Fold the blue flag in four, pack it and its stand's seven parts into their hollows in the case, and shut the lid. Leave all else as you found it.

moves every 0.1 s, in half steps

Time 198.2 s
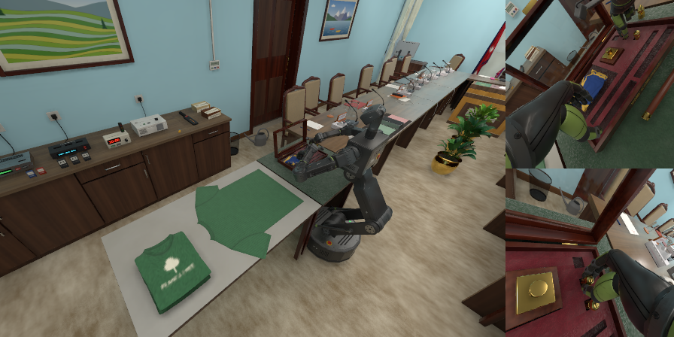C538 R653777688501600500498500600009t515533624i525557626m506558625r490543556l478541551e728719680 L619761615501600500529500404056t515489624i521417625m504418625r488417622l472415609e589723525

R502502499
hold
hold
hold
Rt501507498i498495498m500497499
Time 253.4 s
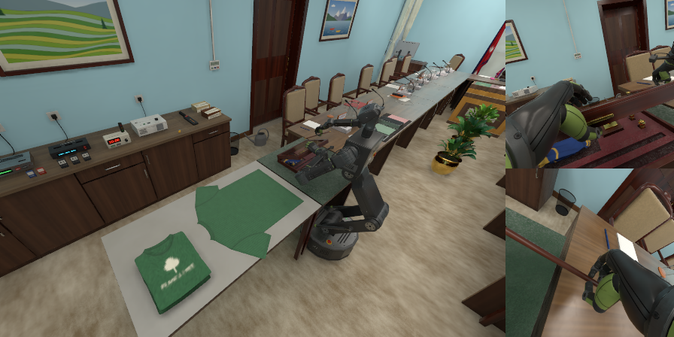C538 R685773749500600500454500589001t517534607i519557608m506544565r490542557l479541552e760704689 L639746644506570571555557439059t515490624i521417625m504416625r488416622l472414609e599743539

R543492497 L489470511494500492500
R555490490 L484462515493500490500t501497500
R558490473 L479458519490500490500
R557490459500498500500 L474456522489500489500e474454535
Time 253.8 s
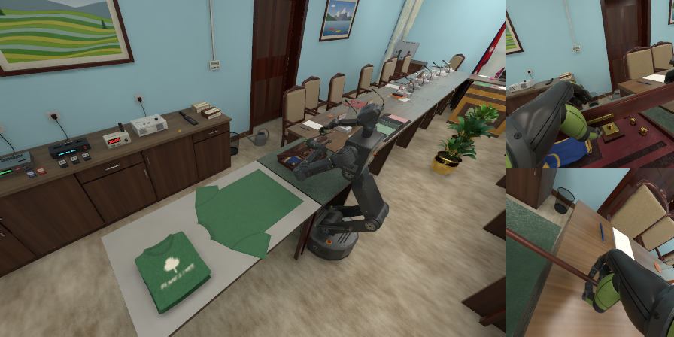C538 R697771745500600500454500589001t517534607i519557608m506544565r490542557l479541552e770702686 L636738648512574566559549435059t515490624i521417625m504416625r488416622l472414609e595738544

R556490452500496500500 L474454525489500489500
R553490447500496500500 L475458527490500490500
R550490444500494500500 L474462525490500490500t500497500
R544492439498492501500 L472462526487500490500
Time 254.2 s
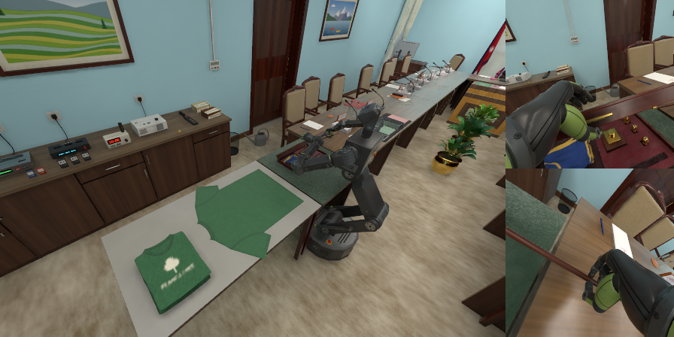C538 R708770734500600501450499587001t517534607i519557608m506544565r490542557l479541552e783697678 L630730654518578560562538431059t515490624i521417625m504416625r488416622l472414609e591728551

R537494436497490500500 L471464528487500490500
R523496432499488498500 L471468528490500490500t501497500
R504496429500488500500 L474472525491500492500e493464523
R487498427500490500500 L477478520492500493500
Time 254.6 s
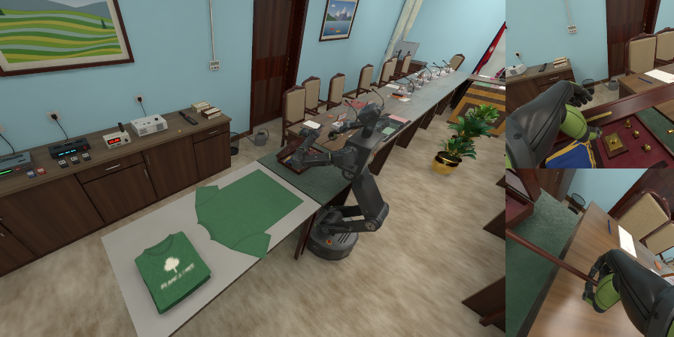C538 R712769719500600501443500582001t517534607i519557608m506544565r490542557l479541552e791692672 L625724660524582553564528428058t515489624i521417625m504416625r488416622l472414609e589720556

R476498430500490500500 L484486512495498496500
R469496433500490500500 L492492506
R464494437500492500500 L497496500500500500500t500498500
R456494440497494500500
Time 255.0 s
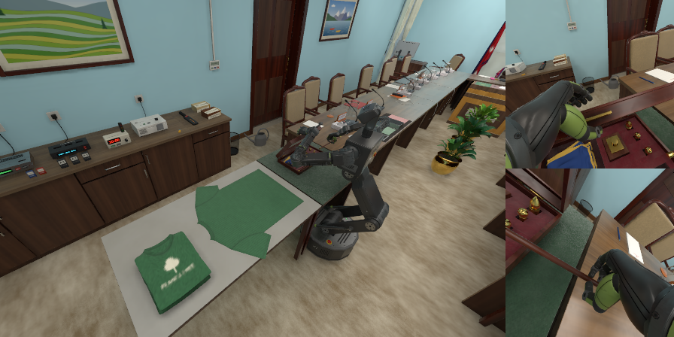C538 R705769705500600501438500578001t517534607i519557608m506544565r490542557l479541552e791692672 L623723662524582551565526428058t516489625i521417625m504416625r488416622l472414609e589718558

R450496445 L500498497
R446498446500498500500 Lt499499500
R449500446
R449500446500498500500
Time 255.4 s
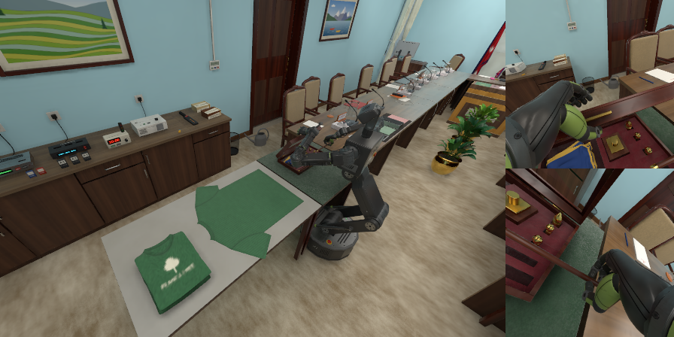C538 R693769693500600500437500577001t517534607i519557608m506544565r490542557l479541552e783697678 L623723662524582551565526428058t515489625i521417625m504416625r488416622l472414609e589718558

R447500447e447526533
R447500447e440526534
R445500444500498500500
R445502444 Lt500500499
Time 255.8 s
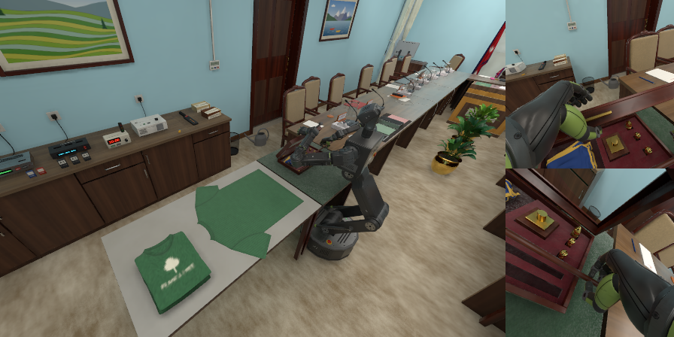C538 R681770682500600500436500577001t517534607i519557608m506544565r490542557l479541552e771703685 L623723662524582551565526428058t515489624i521417625m504416625r488416622l472414609e589718558

R444502447
R444502450
R445502451
R445502451 Lt500499501
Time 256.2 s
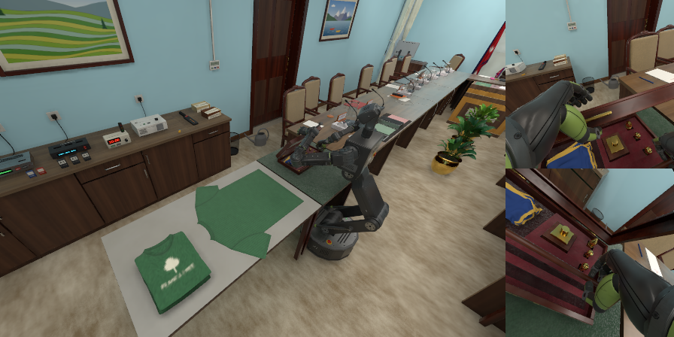C538 R669771672500600500436500577001t517534607i519557608m506544565r490542557l479541552e754711690 L623723662524582551565526428059t515490624i521417625m504416625r488416622l472414609e589718558

R447500450500498500500
R448500449
R447502450
R447506450
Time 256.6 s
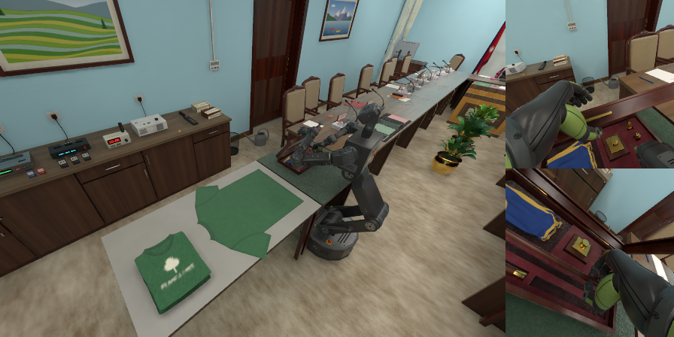C538 R657772661500600500435500576001t517534607i519557608m506544565r490542557l479541552e736718690 L623723662524582551565526428059t515490625i521417625m504416625r488416622l472414609e589718558

R447510447
R447514447 Lt501499500
R451516449
R457522455
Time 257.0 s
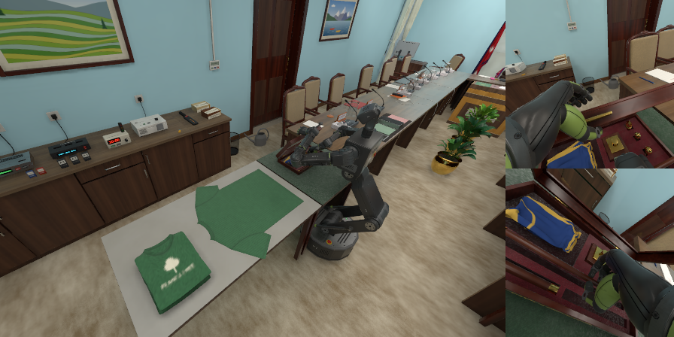C538 R645775650500600500435501576001t517534607i519557608m506544565r490542557l479541552e718724686 L623723662524582551565526428059t515490625i521417625m504416625r488416622l472414609e589718558

R464528462e447514477
R474528472e458500485
R487520487e475494494
R496512495e489496499
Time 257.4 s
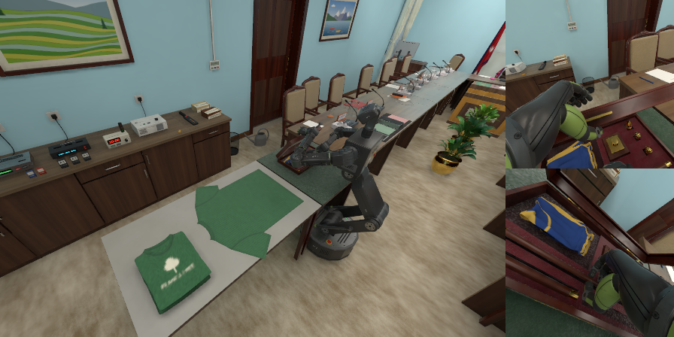C538 R640781646500600500435500576001t517534607i519557608m506544565r490542557l479541552e709725682 L623723662524582551565526428059t516490625i521417625m504416625r488416622l472414609e589718558

Re496498498 Lt500499499
hold
hold
Lt499499500
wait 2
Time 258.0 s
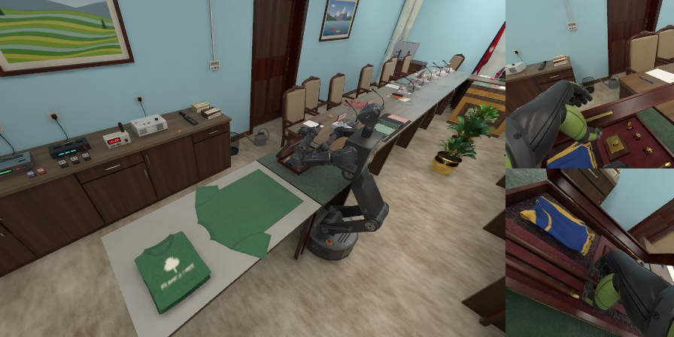C538 R640782646500600500435500576001t517534607i519557608m506544565r490542557l479541552e709725682 L623723662525582552565526428059t515490624i521417625m504416625r488416622l472414609e589718558

R503498500 L500498500t500498500
L501498502
Lt500498501
hold
hold
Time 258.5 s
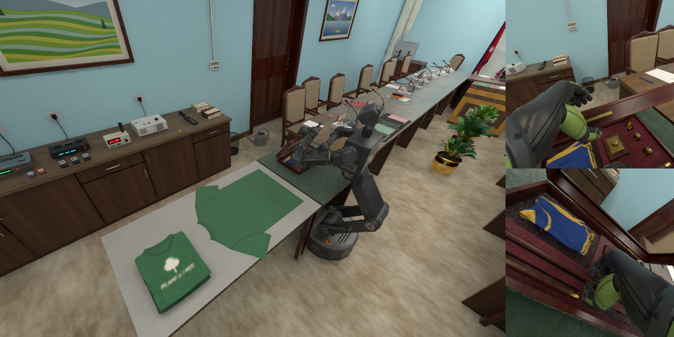C538 R640782646500600500435500576001t517534607i519557608m506544565r490542557l479541552e709725682 L623723662525582551565526428059t514490625i521417625m504416625r488416622l472414609e589718559

hold
R499500498
R498502497501502502500 Lt501498500
R498502497500502503500
R499500498
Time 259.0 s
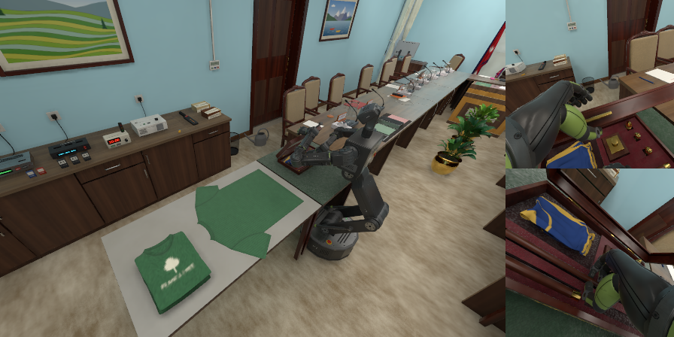C538 R640782645499600500436500577001t517534607i519557608m506544565r490542557l479541552e709725682 L623723662525582551565526428059t515490625i521417625m504416625r488416622l472414609e589718559

R500500497
Lt501498499
R502498499
Rt501505498i501496499
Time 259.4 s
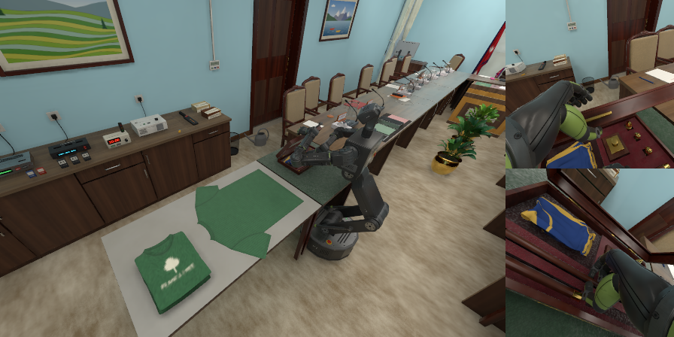C538 R640783645499600499436500577001t517534607i519557608m506544565r490542557l479541552e709726682 L623723662524582551565526428058t515490624i521417625m504416625r488416622l472414609e589718559

hold
Rt501503498i501497498
Rt500501499i500499499
Rt500499500i500501499
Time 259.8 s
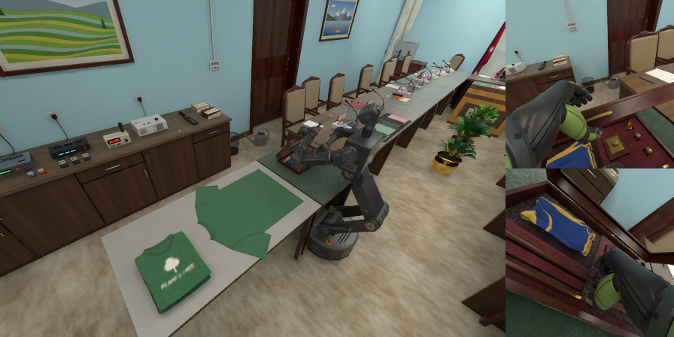C538 R640783645499600499436500577002t517534606i519557608m506544565r490542557l479541552e709726682 L623723662524582552565526428058t515490624i521417625m504416625r488416622l472414609e589718559

Rt500497500i499503500
Rt500495500i499505500 Lt500498501
Rt500494501i499508500m500499504r500499504l500499503
Rt500497500m500500506l500499504
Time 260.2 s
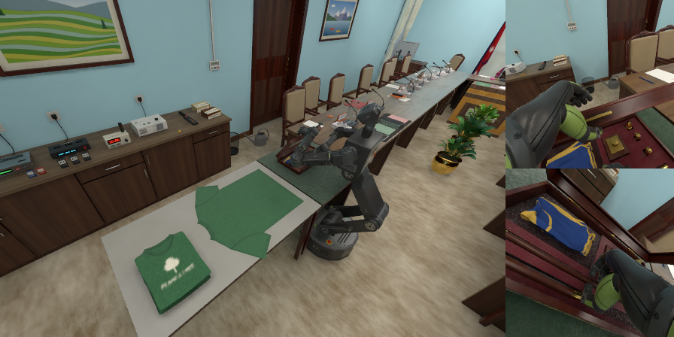C538 R640782645499600499436500577009t517529607i518563608m506544566r490542558l479541553e709726682 L623723662524582552565526428058t515490625i521417625m504416625r488416622l472414609e589718559

Rm500500506l500499502
Rm500500505r500500502l500500502
Rr500500502l500500503
Rm500500502 Lt501499500
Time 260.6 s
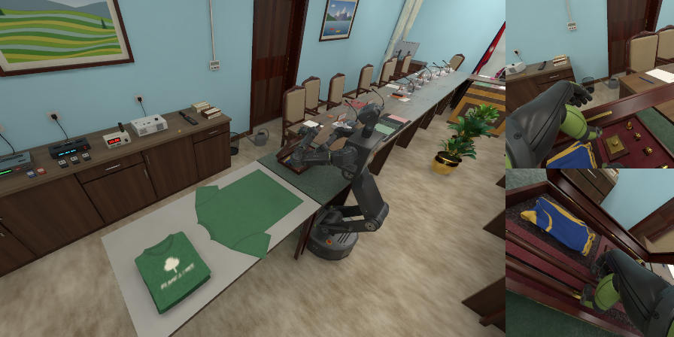C538 R640782645499600499436500577012t517528607i518566608m506544573r490541562l478540557e709726682 L623723662525582552565526428058t515489625i521417625m504416625r488416622l472414609e589718559

Rr500500502
Rm500500501
Rr500500502l501500501 Lt500499499
hold
R502496499r500499501l500499501
R502488499r500499501
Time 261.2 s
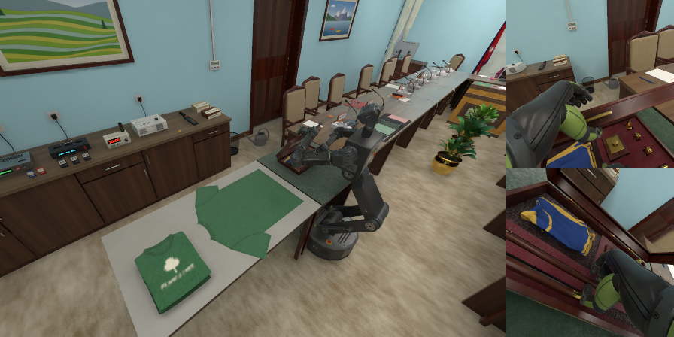C538 R640782645499600499436500577012t517528606i518566608m506544574r490541565l479539560e709726682 L623723662524582551565526428058t515490624i521417625m504416625r488416622l472414609e589718559

R504478502
R510460510
R519446518l501500500
R537450532
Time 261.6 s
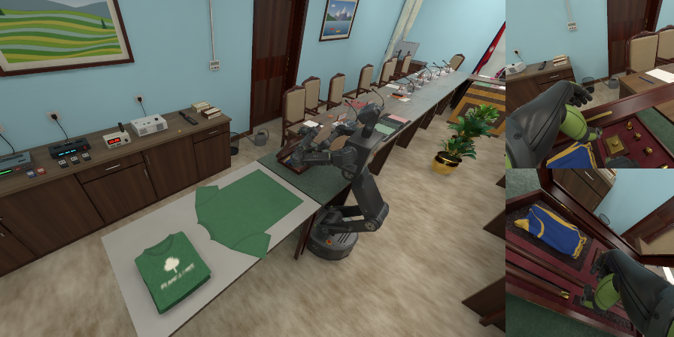C538 R643773648499600499436500577012t517528606i518566608m506544574r490540566l479539560e711721685 L623723662525582552565526428058t515490624i521417625m504416625r488416622l472414609e589718559

R555460546 Lt500499501
R563472555499498498500
R564480560
R563484562502498499500
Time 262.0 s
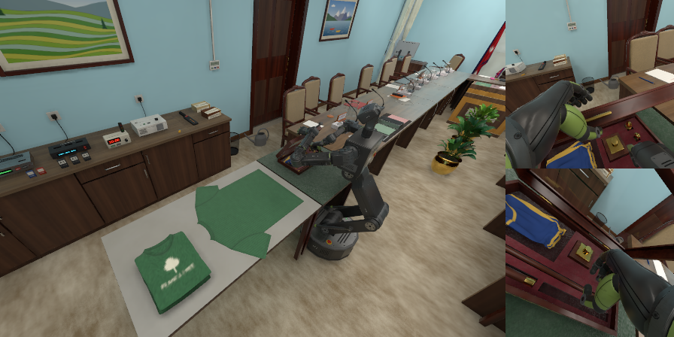C538 R656768661499600499435500576012t517528606i518566608m506544574r490540566l479539560e729714691 L623723662524582552565526428059t515490625i521417625m504416625r488416622l472414609e589718559

R563486562502498499500
R562486561
R559486560500498500500
R559486560
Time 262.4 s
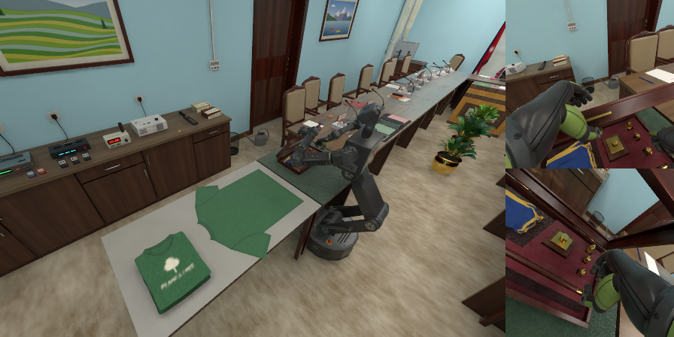C538 R670765675500600500434500575012t517528606i518566608m506544574r490540566l479539560e752707691 L623723662525582551565526428059t515490625i521417625m504416625r488416622l472414609e589718559

R560486562 Lt500499499
R557486565
R555486569499500498500
R551488569
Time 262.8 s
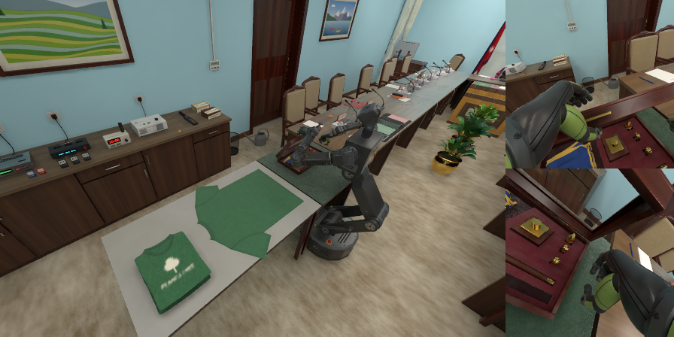C538 R682763690500600499434501575012t517528606i518566608m506544574r490540566l479539560e772700685 L623723662524582551565526428059t515490624i521417625m504416625r488416622l472414609e589718559

R548488572499500498500 L499498496
R544488577 L502500493
R538488579499500498500 L507504490504500502500
R534486580498500497500 L514510482506500505500
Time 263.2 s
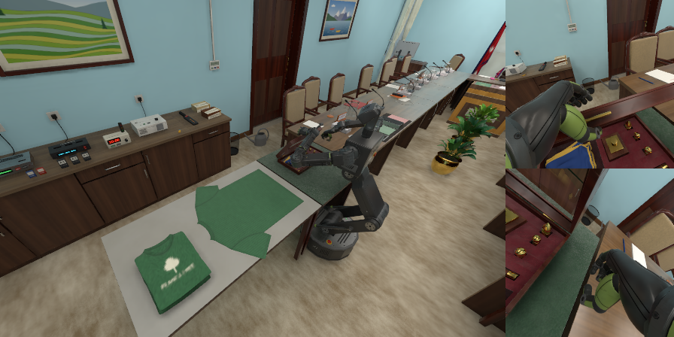C538 R692761707502600497434503575012t517528606i518566608m506544574r490540566l479539560e781696679 L624724661523581553564528429058t515490624i521417625m504416625r488416622l472414609e589719558

R527484580498500497500 L520516474508500507500t501499501
R497484575498500497500 L524522469509500508500
R465484570498500497500 L527526466510500507500
R442484562498500497500 L527530466512500509500
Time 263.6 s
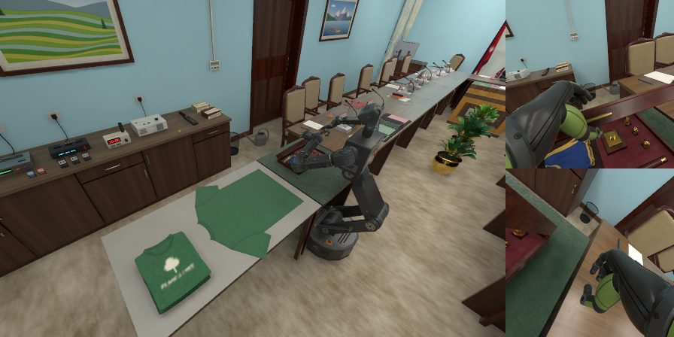C538 R689758724504600495434507574012t517528606i518566608m506544574r490540566l479539560e777696682 L630729655519579559563537431059t515490625i521417625m504416625r488416622l472414609e590725553

R433486557498500497500e422504540 L526532468510500510500e510532474
R429488549499500496500 L524532469510500510500e510530474
R430490544500502497500 L524532472510500510500
R430492534499502498500 L525534470510500510500t499498500
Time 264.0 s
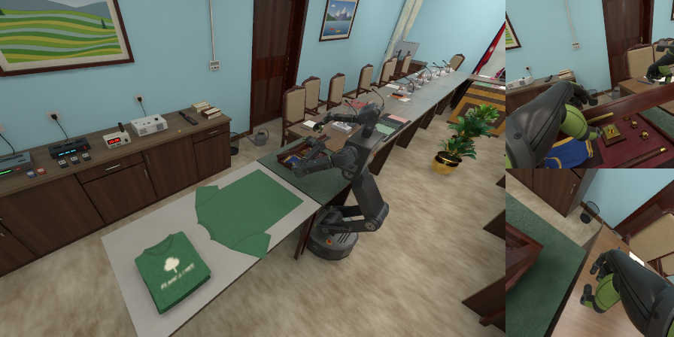C538 R674756735506599492434510575012t517528606i518566608m506544574r490540566l479539560e759698690 L635736649512575565559547435059t516490625i521417625m504416625r488416622l472414609e593733547

R437492526 L524536472511500511500t499498499
R455494517 L522536473511500511500
R473494508502500499500 L520538474511500511500
R488494501 L520540477510500510500e521530469
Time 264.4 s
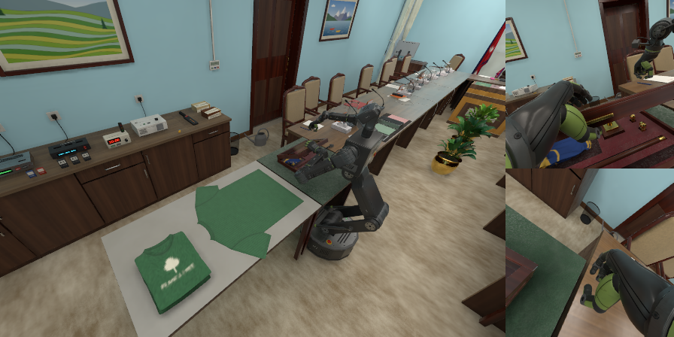C538 R665755739507599492434511575012t517528606i518566608m506544574r490540566l479539560e748699693 L639745644506570571555557439058t515490624i521417625m504416625r488416622l472414609e598742540

L519542478509500508500e521526471
L515542483509500508500e521524471
L513544485508500507500e522524473
L510540487506500505500t501498501e520520480
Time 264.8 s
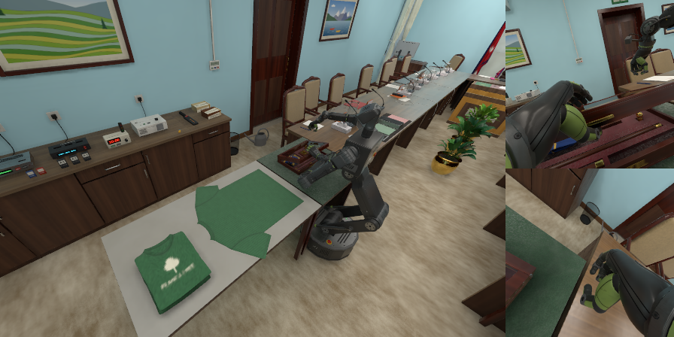C538 R665755739507599492434511575012t517528606i518566608m506544574r490540566l479539560e747699693 L643755640502566575552564443059t514490624i521417625m504416625r488416622l472414609e603748534

L508536491504500505500e516516485
L504524495502500503500e511510491
L502514496e508504497
Lt501497500
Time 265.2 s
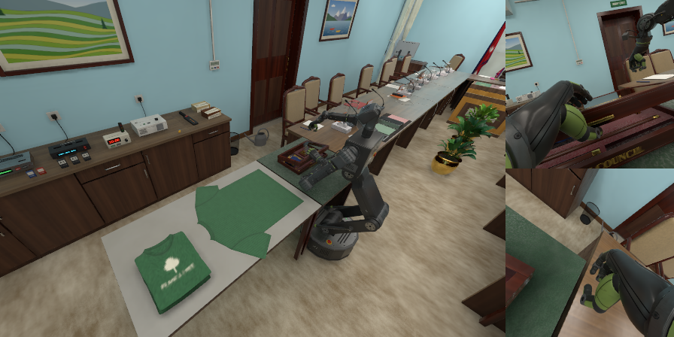C538 R665755739507599492434511575012t517528606i518566608m506544574r490540566l479539560e747699693 L643760640501565576550566444059t515491625i521417625m504416625r488416622l472414609e605750531

L500500500t501496500
hold
hold
L499496498
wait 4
Rt500499501i499501502m500500501
Rt501493509i499509511m499501512
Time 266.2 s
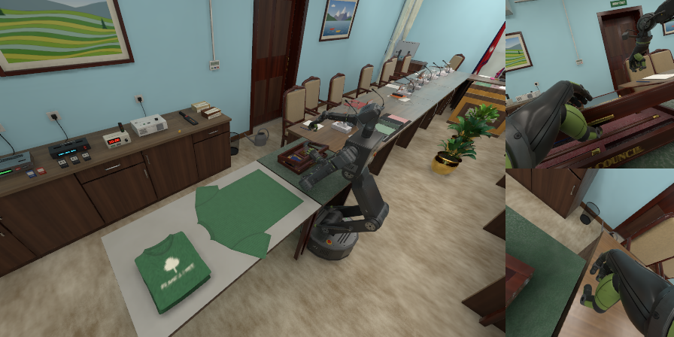C538 R665755739507599492434511575013t517527607i517567610m506543575r490540566l479539560e747699693 L643760640501565576550566444059t515490625i521417625m504416625r488416622l472414609e606750531

Rt501480517i500524517m498514535
Rt500470516i504532513m499537546 Lt500497500
Rt498471507i507526504m501557535
Rt497482499m502545514
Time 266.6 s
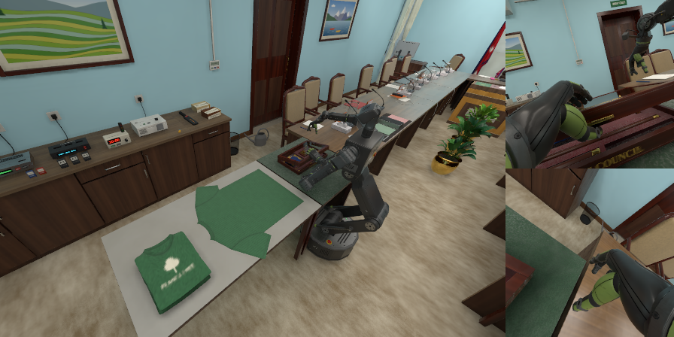C538 R665755739507599492434511575088t517494625i522603625m506590626r490540566l479539560e747699693 L643760640501565576550566444058t515490624i521417625m504416625r488416622l472414609e606750531

Rt498491498i503505499m501526501
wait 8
Lt499497499
hold
hold
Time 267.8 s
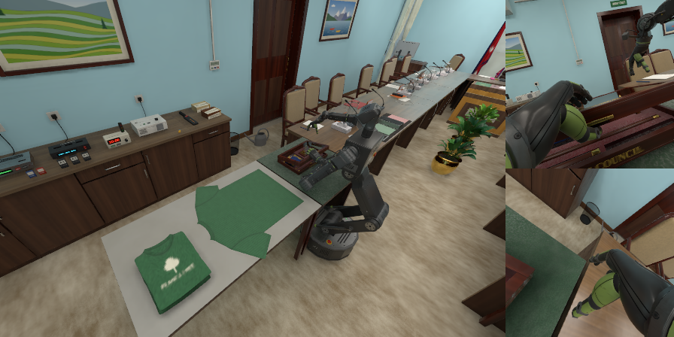C538 R665755739507599492434511575096t516488623i523604625m506606625r490540566l479539560e747699693 L643760640501565576550566444058t515489624i521417625m504416625r488416622l472414609e606750531

Lt500498500
R499496496
hold
Lt500498501
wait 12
Lt501497500
hold
Rt499506501i500497501m500497500
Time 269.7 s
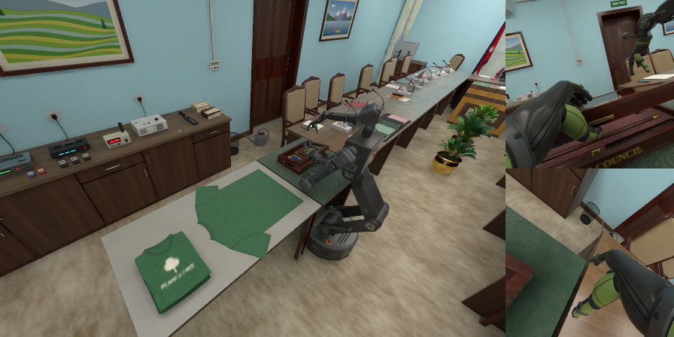C538 R665755739507599492434511575096t515489623i523604625m506606625r490540566l479539560e747699693 L643760640501565576550566444059t515490624i521417625m504416625r488416622l472414609e606750531

R494496495t499516501i500488501m500488500 Lt500497500
R484496489t500515501m500488500
R467496477t500512500i501491499m500488500
R452498467499500498500t500512500i501492499m500488500 Lt500497500
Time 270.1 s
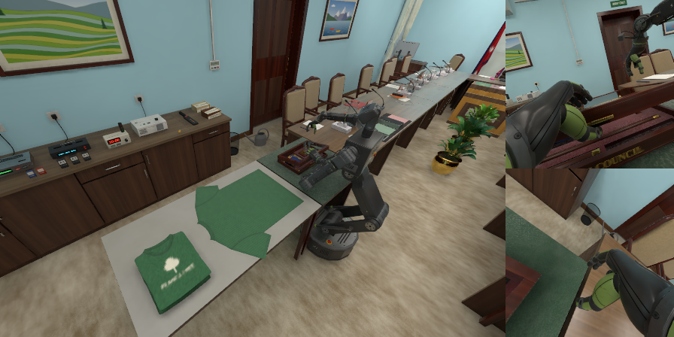C538 R659755735507599492434511575069t515506625i524590626m506591625r490540566l479539560e744699693 L643760640501565576550566444059t515490624i521417625m504416625r488416622l472414609e606750531

R441500460498500497500t500513500i500490500m500488500
R434502457t500512500i500488500m500488500
R429504454497500500500t500510500i500488500m500488500
R429504451496500498500t500507500i500488500m500489500
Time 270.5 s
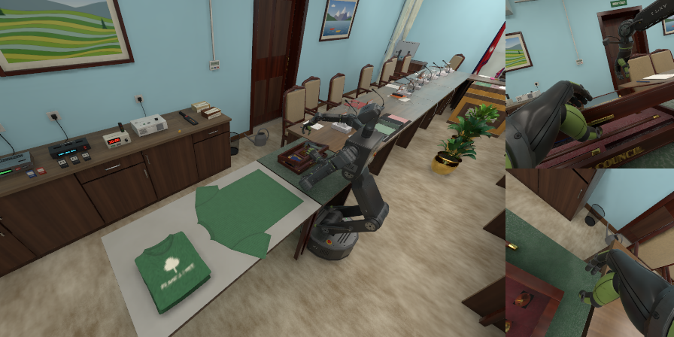C538 R645756726509599489435514574039t515521625i524575626m506575626r490540566l479539560e733700694 L643760640501565576550566444058t515490624i521417625m504416625r488416622l472414609e606750531

R429506451t501506499i499496499m500496499l500500499
R431504450499498498500t500500499i500497500m500498500l499500500
R434504447t500507498i500495499m500495499l500500499
R437504448t500499500i500499500m500498500l500500501
